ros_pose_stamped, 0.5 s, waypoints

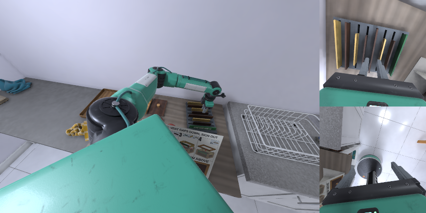R 429 -331 292, 0 0 -100, -34 -94 0, 110. L 664 336 119, 0 0 -100, -62 -78 0, 24. Base. Head 58 48. Camera 97 66 751, 35 57 -75, 85 -53 0
right_pose: {position: {x: 0.4293, y: -0.3314, z: 0.2920}, orientation: {x: -0.985, y: 0.171, z: 0.001, w: 0.001}}
right_gripper: {position: 0.1100}
left_pose: {position: {x: 0.6645, y: 0.3359, z: 0.1194}, orientation: {x: 0.944, y: -0.330, z: -0.001, w: 0.002}}
left_gripper: {position: 0.0239}
base: {forward: 0.0000, left: 0.0000, turn_left: 0.000}
head: {pan: 1.012, tilt: 0.839}

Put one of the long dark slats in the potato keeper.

right_pose: {position: {x: 0.4297, y: -0.3315, z: 0.2921}, orientation: {x: -0.985, y: 0.171, z: 0.001, w: 0.000}}
left_pose: {position: {x: 0.6655, y: 0.3356, z: 0.0373}, orientation: {x: 0.944, y: -0.330, z: 0.000, w: 0.002}}
base: {forward: 0.0000, left: 0.0000, turn_left: 0.001}
head: {pan: 1.011, tilt: 0.839}
